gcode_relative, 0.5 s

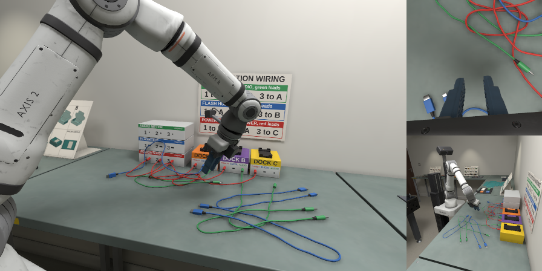R 532 -193 98, 10 45 -89, 98 -20 1, 25. Base. Camera -42 -416 324, 90 39 -20, 40 -92 4

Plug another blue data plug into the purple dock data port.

G91 G1 X-51.5 Y-29.3 Z-19.3 A-0.1 B-0.1 C22.9 S24.7
